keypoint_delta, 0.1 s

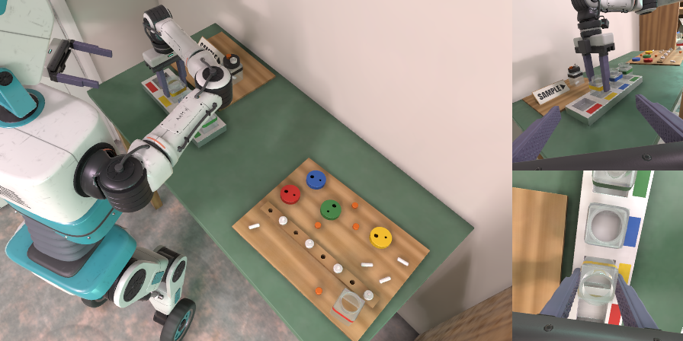R -264 937 913, 1 100 0, -77 0 -64, 55. L -489 877 940, 97 21 -10, -10 0 -100, 128. Base. Camera 996, 0 84 54, 100 0 0

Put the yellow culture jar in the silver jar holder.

R500500500516500517480500487 L500500500 B500500500
